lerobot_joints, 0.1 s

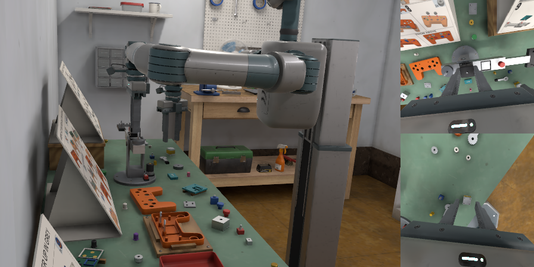R joints 80 54 -92 132 79 -86 133, 450 -247 73, 0 0 -100, -82 -57 0, 49. L joints 93 25 -89 103 93 -92 -90, 581 69 181, 0 0 -100, 22 -98 0, 39. Torso joints 674. Base. Camera 478 1505 503, -8 -97 -22, -100 7 6
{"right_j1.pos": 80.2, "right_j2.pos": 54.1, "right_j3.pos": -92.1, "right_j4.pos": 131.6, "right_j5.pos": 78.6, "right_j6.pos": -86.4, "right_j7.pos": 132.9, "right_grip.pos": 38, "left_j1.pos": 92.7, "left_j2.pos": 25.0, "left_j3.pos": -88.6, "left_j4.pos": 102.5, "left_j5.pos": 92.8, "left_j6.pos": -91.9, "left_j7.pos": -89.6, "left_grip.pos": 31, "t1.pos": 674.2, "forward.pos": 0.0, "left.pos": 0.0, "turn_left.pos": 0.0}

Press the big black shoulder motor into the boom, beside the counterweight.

{"right_j1.pos": 80.2, "right_j2.pos": 53.8, "right_j3.pos": -92.0, "right_j4.pos": 131.6, "right_j5.pos": 78.6, "right_j6.pos": -86.5, "right_j7.pos": 133.2, "right_grip.pos": 38, "left_j1.pos": 92.7, "left_j2.pos": 25.3, "left_j3.pos": -88.6, "left_j4.pos": 102.6, "left_j5.pos": 92.8, "left_j6.pos": -91.9, "left_j7.pos": -89.8, "left_grip.pos": 0, "t1.pos": 674.3, "forward.pos": 0.0, "left.pos": -0.1, "turn_left.pos": 0.0}
